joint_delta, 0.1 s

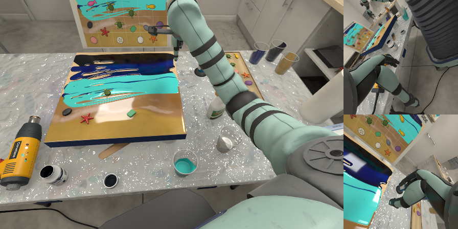R joints 49 30 -8 100 67 -144 104, 571 -280 246, 0 1 -100, 84 -54 0, 27, tips 13 12 105, 13 67 106, 6 36 62. L joints -21 68 21 90 139 -99 -53, 270 518 101, -7 -3 -100, -41 91 0, 81, tips 13 16 100, 18 -95 101, 3 -95 102. Torso joints 257. Base. Head -25 50. Camera 118 -31 612, 49 -27 -83, -42 -91 5

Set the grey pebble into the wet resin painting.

R469553545515521528438501t500500500i500500500m500500499 Lt500500500i500500500 B500500500 E501500
